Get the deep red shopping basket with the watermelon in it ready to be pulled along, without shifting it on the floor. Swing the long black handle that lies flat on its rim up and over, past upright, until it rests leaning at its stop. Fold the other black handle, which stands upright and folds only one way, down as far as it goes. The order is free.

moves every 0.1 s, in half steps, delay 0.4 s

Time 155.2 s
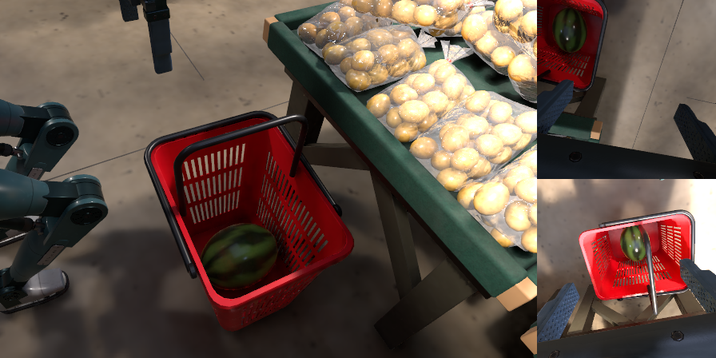C551 R468576367501600501449500586110e425533307 L452577462500600499450501587110e394554497

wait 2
R500500496500502500500
R505502490502504499500
R507504485504506500500
R509506477507510502500e491516482
R511508472509512501500e488518479
R512512470509514501500e489526476
R513516467510516503500e490534474
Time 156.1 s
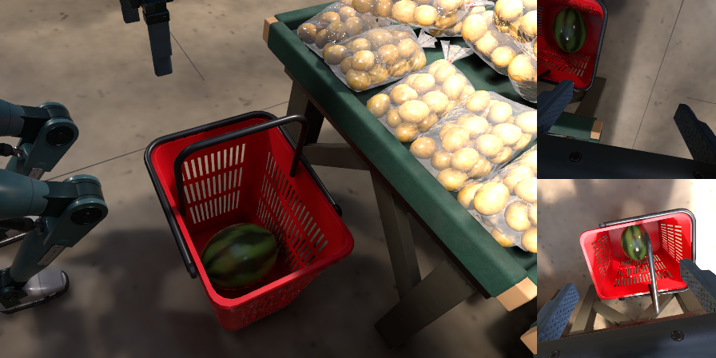C551 R469576366501600502451499587110e425534306 L452577462500600499450501587110e394554497

R514522465512516504500e489540472
R514526465514516503500e489544472
R514532469515516505500e494550474
R514538475514514508500
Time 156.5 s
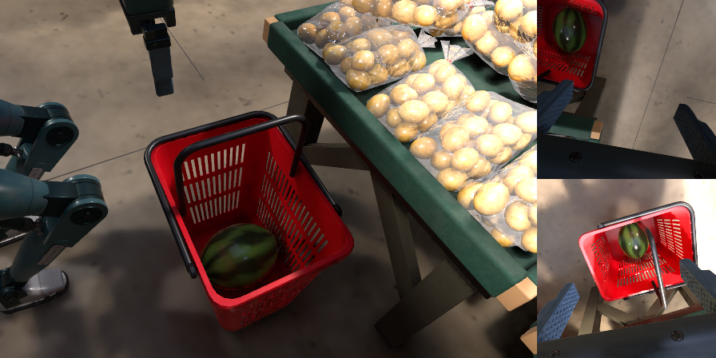C551 R471578360500600508459493591110e423538302 L452577462500600499450501587110e394554497

R514544482514512508500
R515548490514512508500e510564486
R516550502514508510500e519566493
R516554515514506510500e526564501
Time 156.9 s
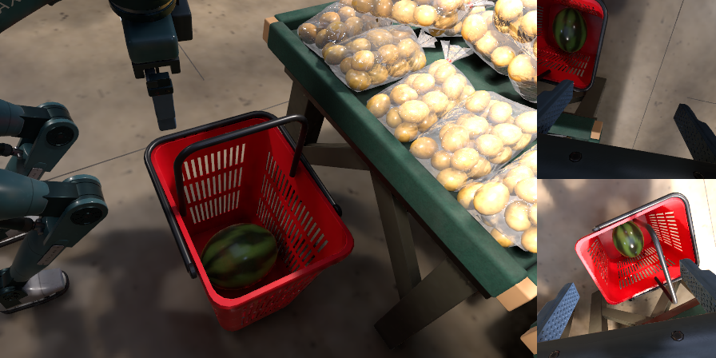C551 R474584353498598519470481594110e421548296 L452577462500600499450501587110e394554497

R516554526512502510500e530562506
R516550537510498509500e539558513
R516548547507496508500
R514542554505494507500e547546527
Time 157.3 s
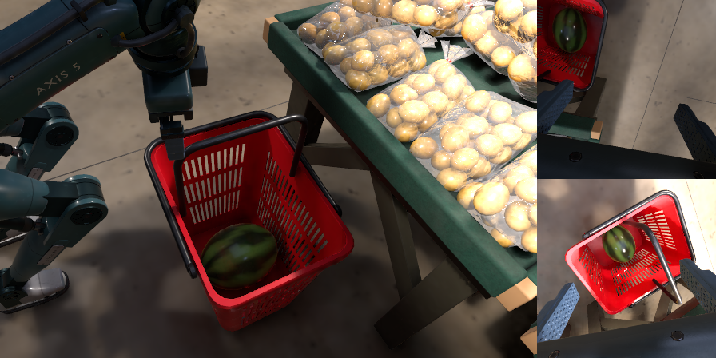C551 R478594352493595529478470593110e423561293 L452577462500600499450501587110e394554497

R513536562502490506500e552542536
R512528566499488503500e552520540 Le500500500
R513522568494488500500e551506543
R513514568490486497500e552496547
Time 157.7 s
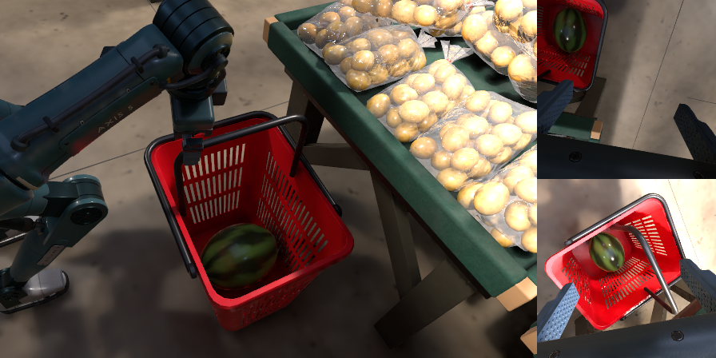C551 R481605361487592536479462590110e430573296 L452577462500600499450501587110e394554497

R510510567490486495500e548490548
R511504558489488493500e544486548
R511498551486488492500e537478546 Le500502500
R513496544485490489500e532470544 Le500500500
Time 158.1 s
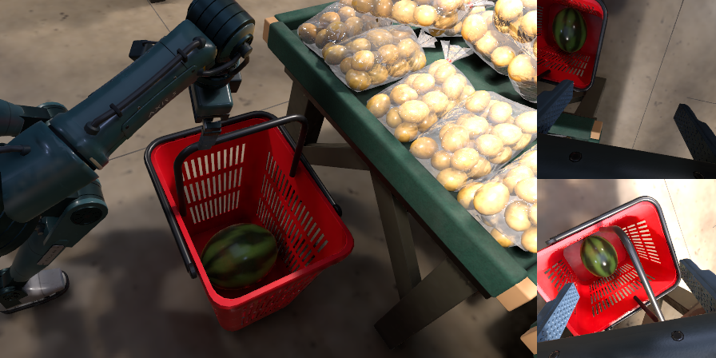C551 R483610374482593532472464589110e441578304 L452577462500600499450501587110e394554498

R512492538485492489500e526468539
R512488532484492487500e524468540
R512486525484492487500e517462534
R512486521487494488500e514466531
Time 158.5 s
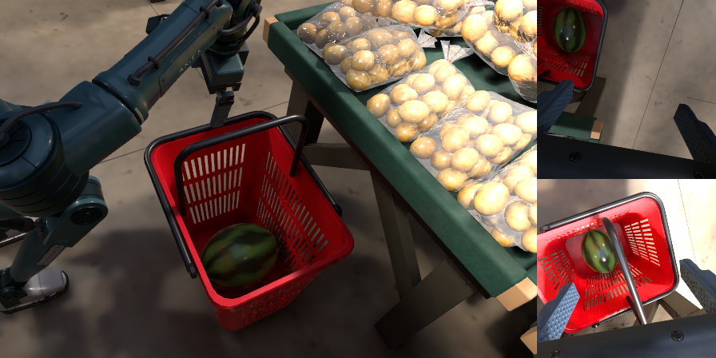C551 R486611386484596522463474589110e450575315 L452577462500600499450501587110e394554497

R512486515488498490500e510470526
R512488510489498489500e505470519
R509488507490498491500e504476516
R508490505493498492500e502482512
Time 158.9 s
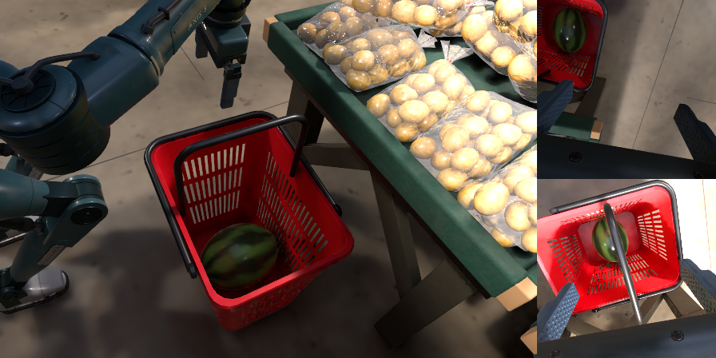C551 R488608392492599510456488589110e455568323 L452577462500600499450501587110e394554497

R506494504e500486506
R503496501499500498500
hold
hold
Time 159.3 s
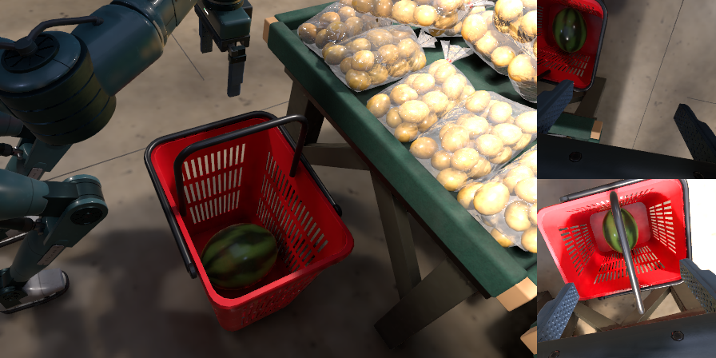C551 R491606394499600502454498589110e457562327 L452577462500600499450501587110e394554497

hold
R500506500 L500506500
R500518500e501520502 L500518500e500518500
R500534500e501536502 L500534500e500534500
R500546500e501546502 L500546500e500546500
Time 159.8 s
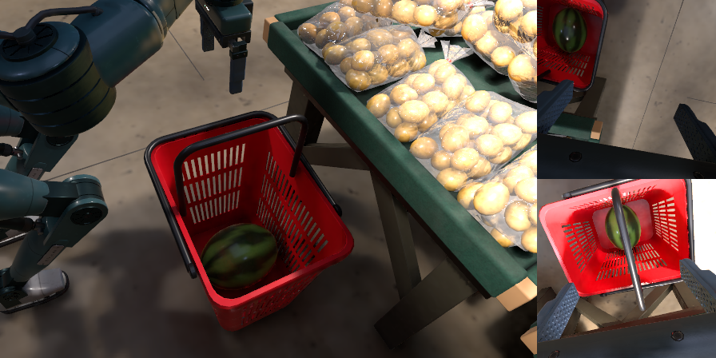C551 R491605395501600501454499589110e457560328 L452577462500600499450501587110e394554497

R500554500e500548500 L500554500e501552502
R500554500e500548500 L500554500e501552502
R500550500e500548500 L500550500e501548502
R500544500e501544502 L500542500e500544500
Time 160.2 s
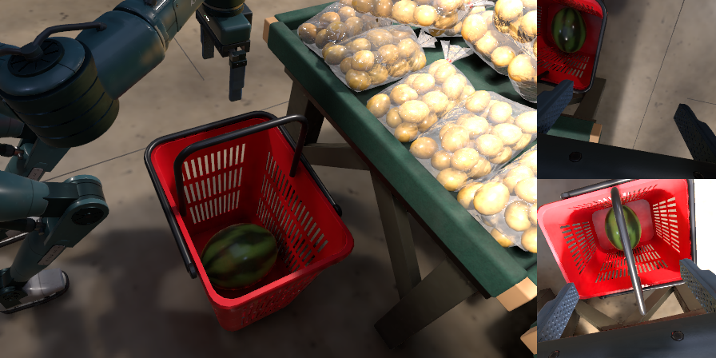C551 R491610395500600501454499589110e457564328 L452582462500600499450501587110e394558498

R500544500e500544500 L500544500e500544500
R500544500e500544500 L500544500e500544500
R500540500e501542502 L500542500e500542500
R500540500e500542500 L500540500e500540500
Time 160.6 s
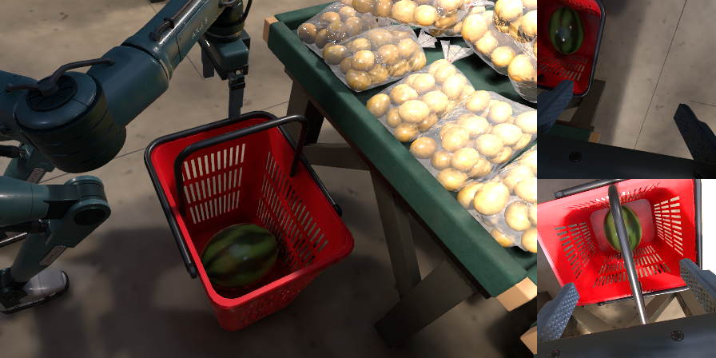C551 R491621395501600501454499589110e457574328 L452593462500600499450501587110e394568498

R500538500e501540502 L500538500e500538500
R500530500e501536502 L500530500e500532496
R500516500e499522503 Le500520496
hold
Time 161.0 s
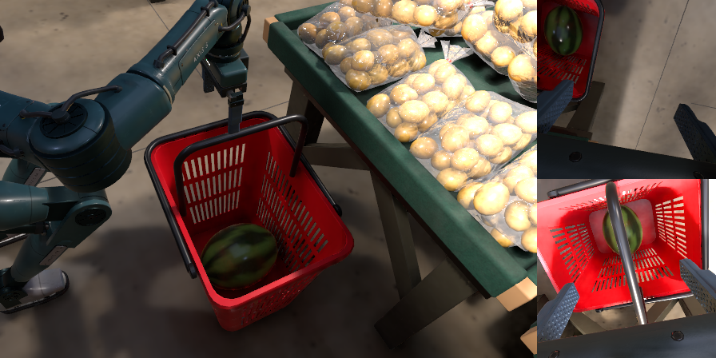C551 R491630395500600501454499589110e457583328 L452602462500600499450501587110e394577498

hold
R500500500 L500502500
hold
R500502500500500500497
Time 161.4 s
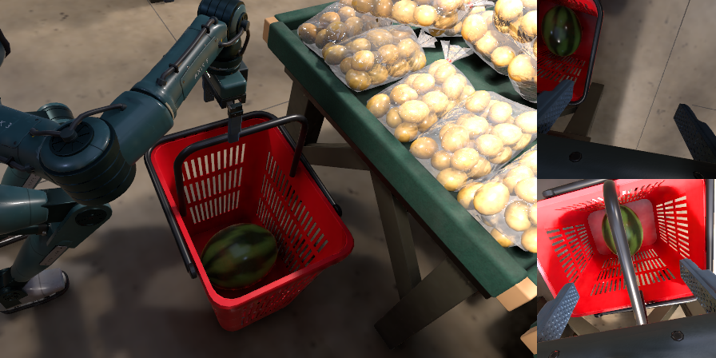C551 R491635395500600501454499589110e457590329 L452607462500600499450501587110e394584497

R500506500
R500512500497500499497
R499520498
R500530500500500500497
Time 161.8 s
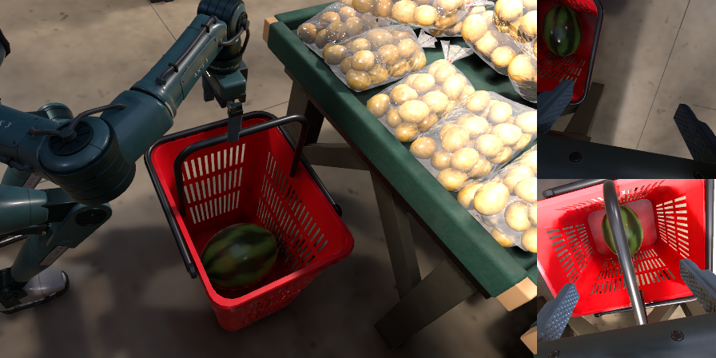C551 R491635395500600501454499589109e457590329 L452607462500600499450501587110e394584497

R500538500500500500500
R500544500500500500497
R500546500
R501548497500500500497
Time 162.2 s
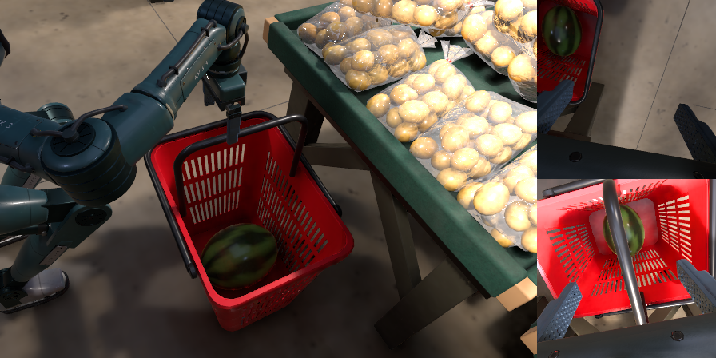C551 R491638395501600500454500589101e457591329 L452607462500600499450501587110e394584497

R499544498
R500538500500500500497
R500528500
R500518500500500500497
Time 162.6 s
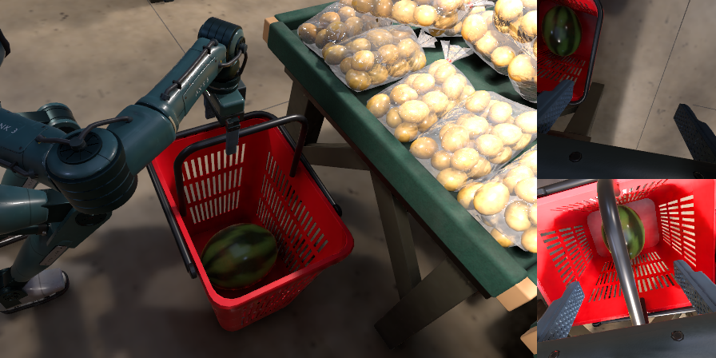C551 R491647395501600500454500589095e457594328 L452607462500600499450501587110e394584497

R500510500
R500504500500500500497
hold
R500500500500500500497
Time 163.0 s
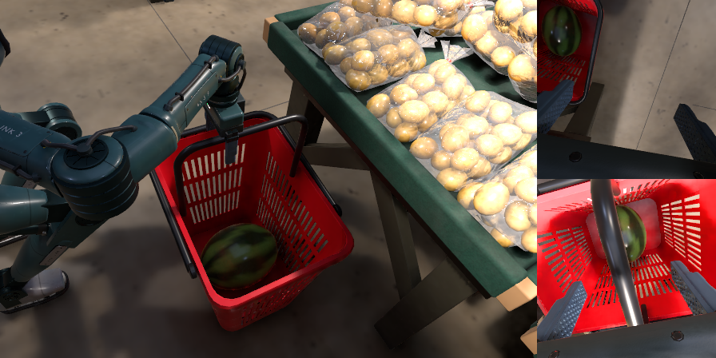C551 R491654394501600500454500589089e458597328 L452607462500600499450501587110e394584497

hold
R500500500500500500497
hold
R500500500500500500497
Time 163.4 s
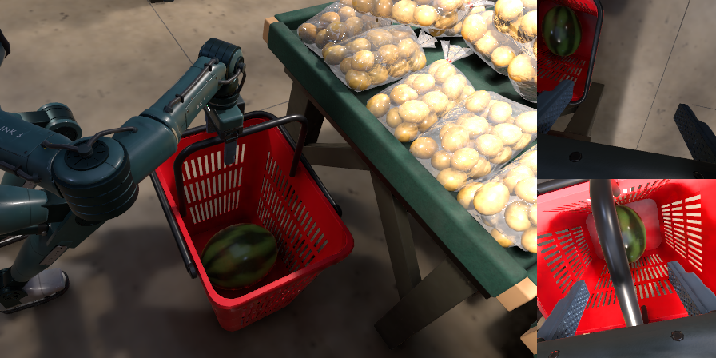C551 R491655394501600500454500589083e458597328 L452607462500600499450501587110e394584497

hold
R500500500500500500497
hold
R500500500500500500497
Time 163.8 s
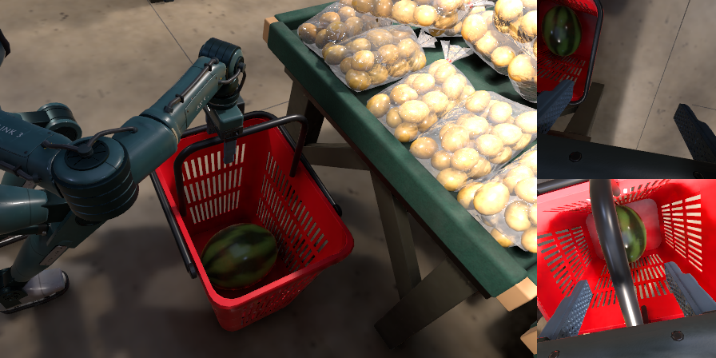C551 R491655394501600500454500589077e458597328 L452607462500600499450501587110e394584497

hold
R500500500502500499497
hold
R500500500500500500497
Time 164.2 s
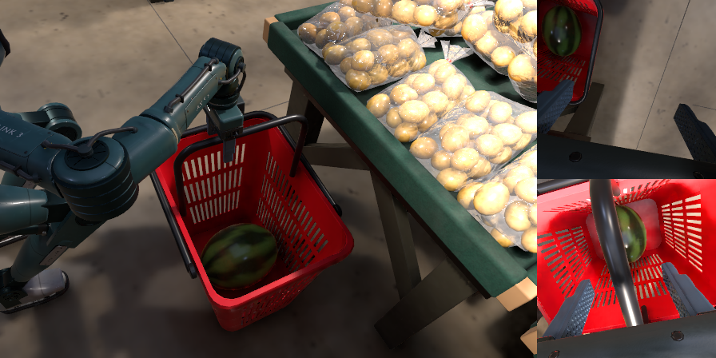C551 R491655394501600500454500589071e458597328 L452607462500600499450501587110e394584497

hold
R500500500500500500497
hold
R500500500500500500497
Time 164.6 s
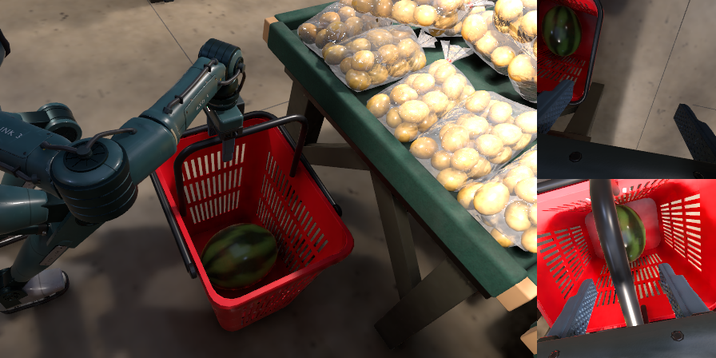C551 R491655394501600501454500589065e457597327 L452607462500600499450501587110e394584497

hold
R500500500500500500497
hold
R500500500500500500497
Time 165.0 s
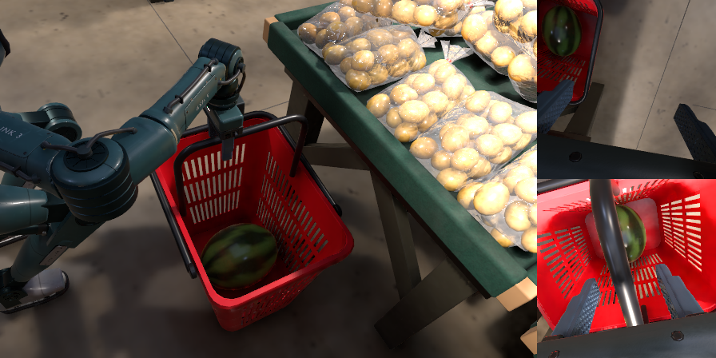C551 R491655394501600501454500589059e457597327 L452607462500600499450501587110e394584497

hold
R500500500500500500497
hold
R500500500500500500497
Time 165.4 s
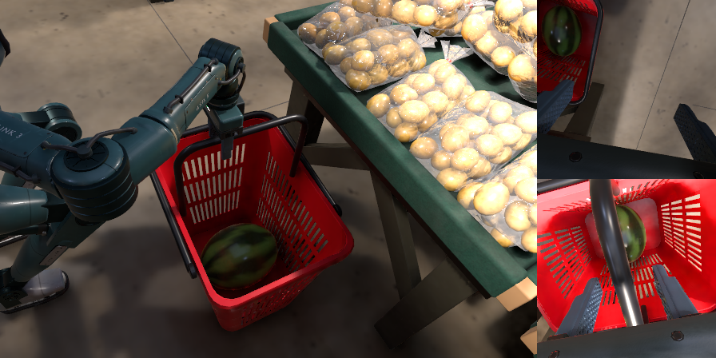C551 R491655394501600501454500589053e458597327 L452607462500600499450501587110e394584497

hold
R500500500500500500497
hold
R500500500500500500497
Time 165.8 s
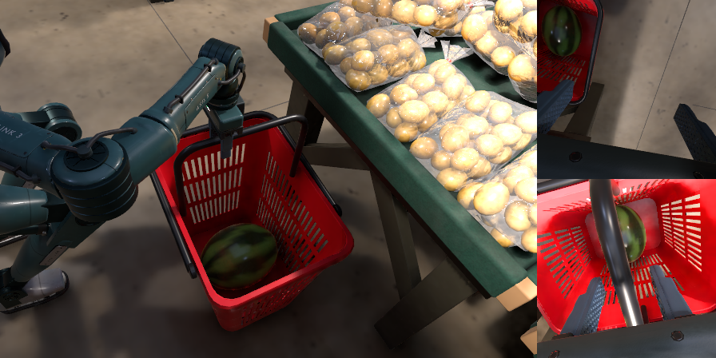C551 R491655394501600501454500589047e457597327 L452607462500600499450501587110e394584497

hold
R500500500500500500497
hold
R500500500500500500497
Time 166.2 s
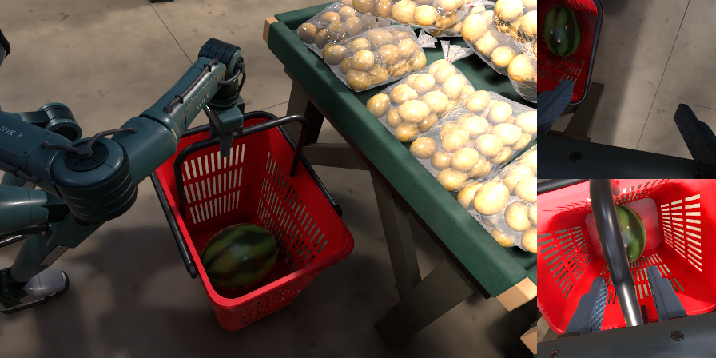C551 R491655394501600501454500589041e457597327 L452607462500600499450501587110e394584497

hold
R500500500500500500497
hold
R500500500500500500497
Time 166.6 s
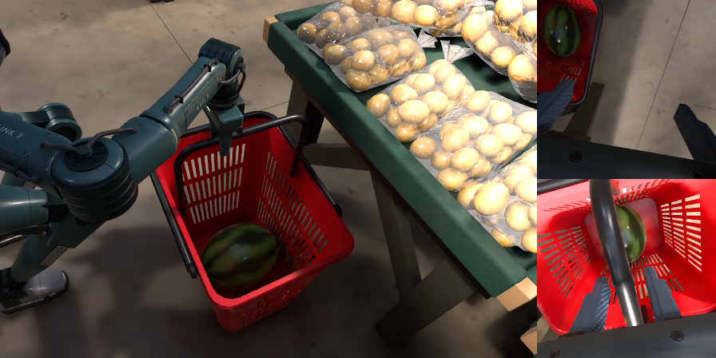C551 R491655394501600501454500589035e457597327 L452607462500600499450501587110e394584497

hold
R500500500500500500497
hold
R500500500500500500497
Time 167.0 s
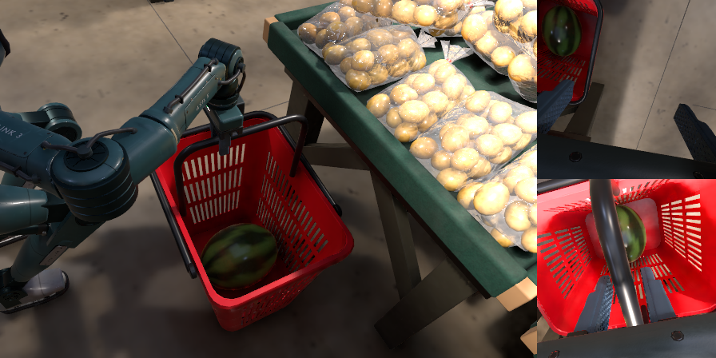C551 R491655394501600501454500589029e457597327 L452607462500600499450501587110e394584497

hold
R500500500500500500497
hold
R500500500500500500497
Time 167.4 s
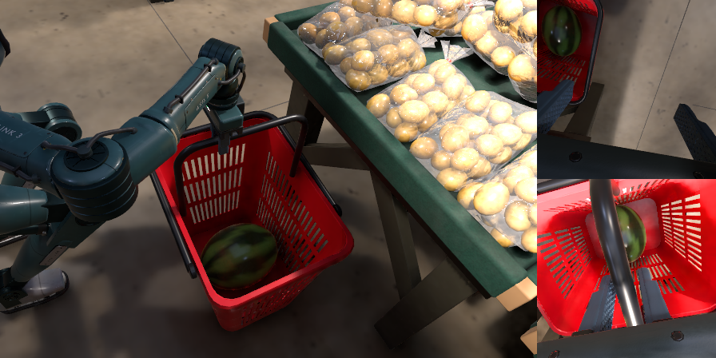C551 R491655394501600501454500589023e457597327 L452607462500600499450501587110e394584497

hold
R500500500500500500497
hold
hold
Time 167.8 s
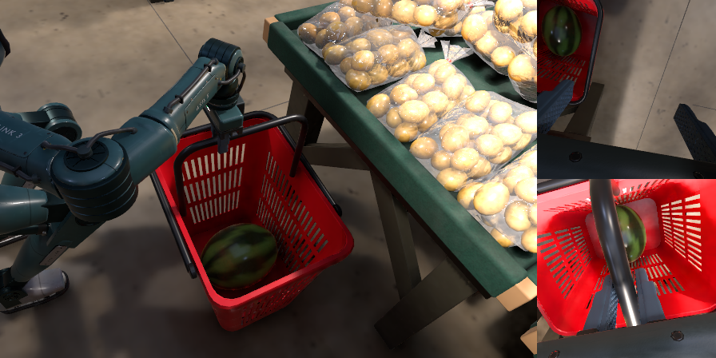C551 R491655394501600501454500589018e457597327 L452607462500600499450501587110e394584497

hold
R502500499
R502500495
R505500492
R507500489
R507502489
R507502489
R507502489
R507502489
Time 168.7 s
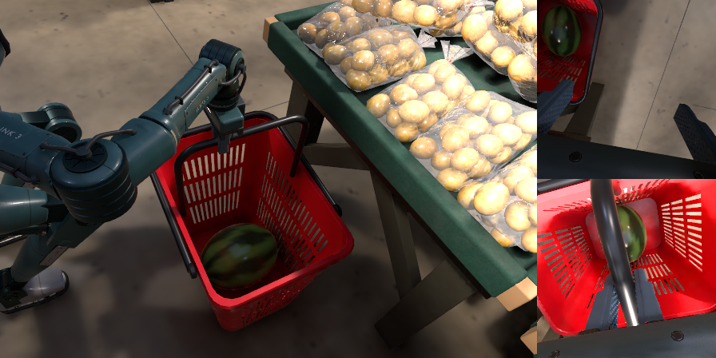C551 R492655394501600501454500589018e457598327 L452607462500600499450501587110e394584497

R507502489
R505502490
R505502490
R505502490
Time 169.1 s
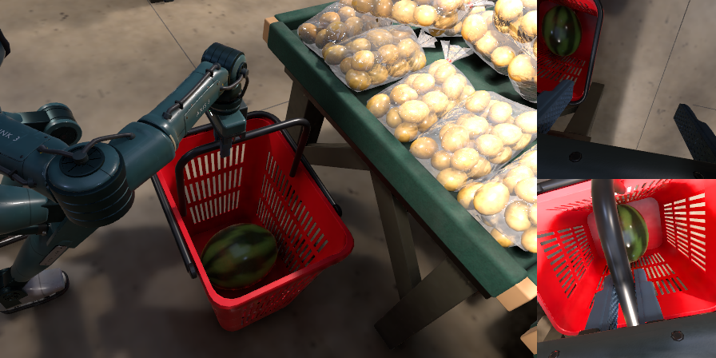C551 R493655391501600501454500589018e457598325 L452607462500600499450501587110e394584497

R507502489
R507502489
R507502489e496492495
R507502489
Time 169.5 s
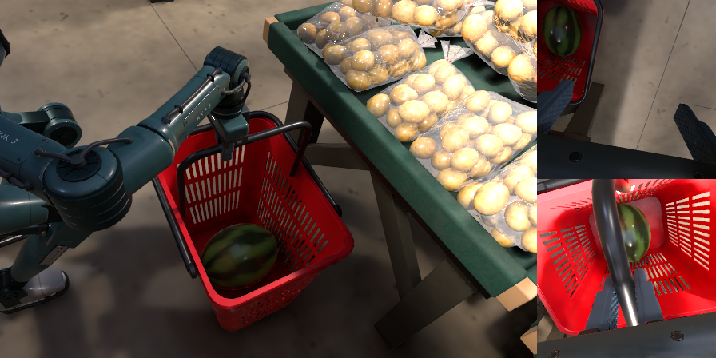C551 R494656389501600501454500589018e456598324 L452607462500600499450501587110e394584497

R507502489
R507502489
R507502489
R507502489
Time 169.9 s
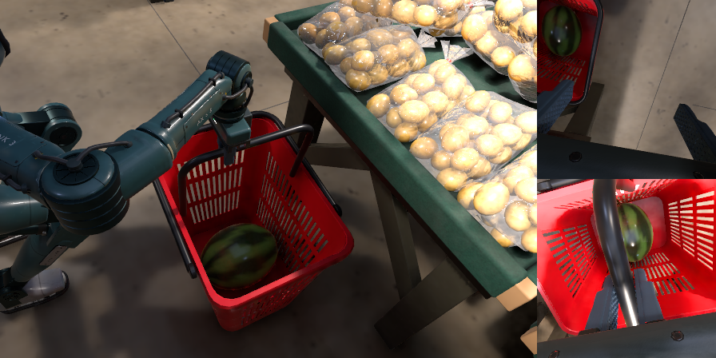C551 R495656387501600501454500589018e455598323 L452607462500600499450501587110e394584497

R505502492
hold
hold
R502500499
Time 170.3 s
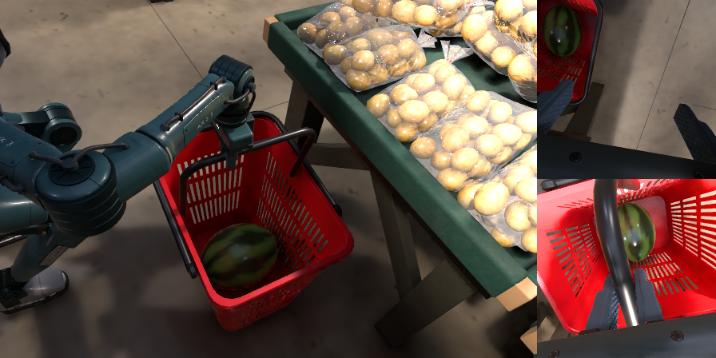C551 R496656385501600501454500589018e455598322 L452607462500600499450501587110e394584497

R505504492
R511506479
R516510470
R518512468
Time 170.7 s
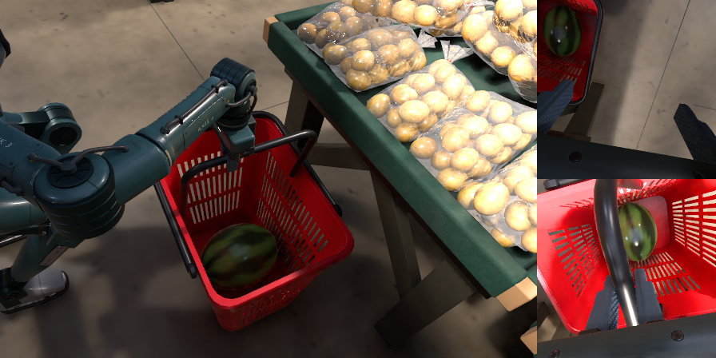C551 R497657383501600501454500589018e454598322 L452607462500600499450501587110e394584497

R518512468
R516514468
R516514470
R516516470
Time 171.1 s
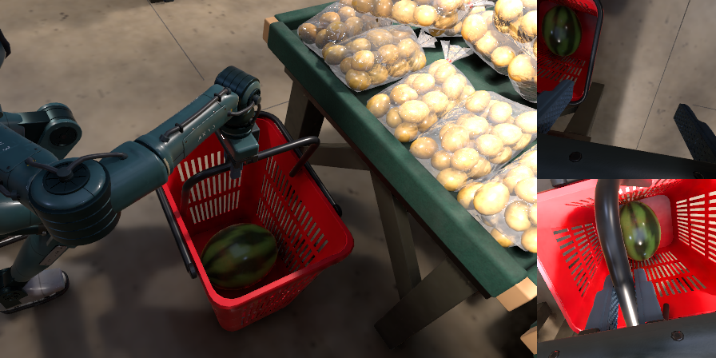C551 R499658379501600501454500589018e453599320 L452607462500600499450501587110e394584497

R515516471
R515518471
R515520471
R515520471
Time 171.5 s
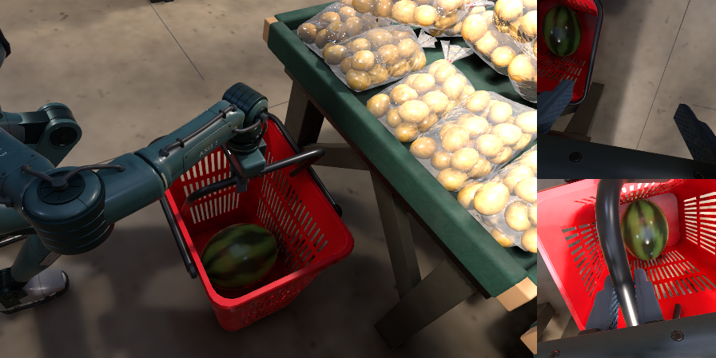C551 R503661372501600501454500589018e452600317 L452607462500600499450501587110e394584497

R513520472
R513522473
R513524473
R513524473
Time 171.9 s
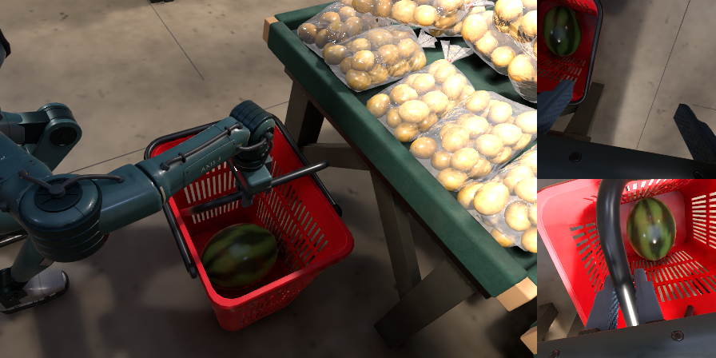C551 R506665366501600501454500589018e451602316 L452607462500600499450501587110e394584497

R512524476
R512526476
R512526476
R510528477
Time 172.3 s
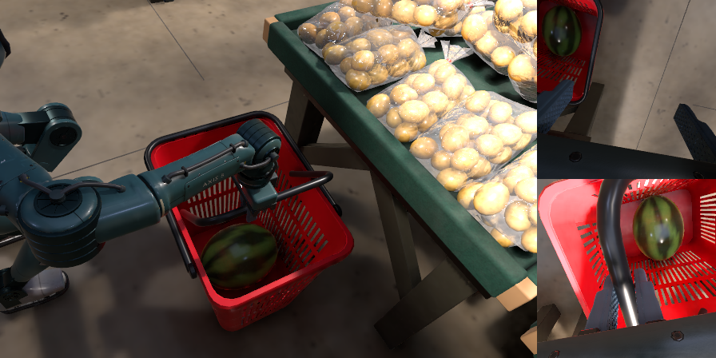C551 R509669361501600501454500589018e450603315 L452607462500600499450501587110e394584497

R511528479
R509530479
R508522486
hold
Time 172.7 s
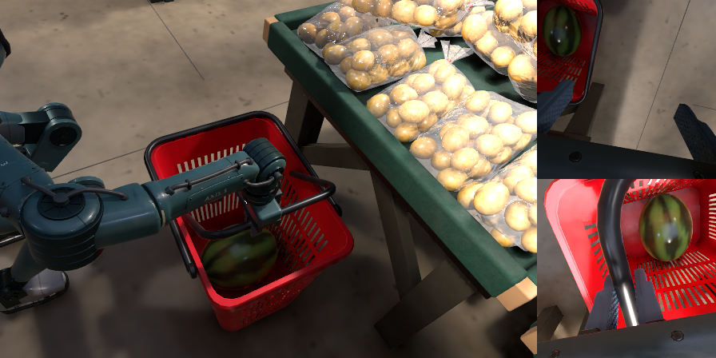C551 R511675356501600501454500589018e450605314 L452607462500600499450501587110e394584497

hold
R500500500
R499502498
R500506496
